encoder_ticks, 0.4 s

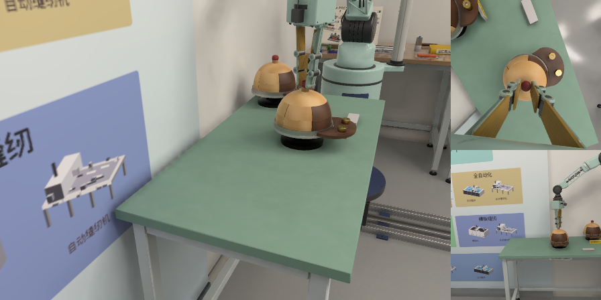R joints 22 33 93 0 54 -153, 768 -294 214, 0 0 -100, 76 65 0, 27. Torso joints 41. Base. Camera 1923 -397 512, -90 -12 -43, -12 99 -2
2296,2419,3111,2050,2664,311,27,41,0,0,2048

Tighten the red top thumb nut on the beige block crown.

2296,2419,3110,2050,2663,743,0,41,0,0,2048
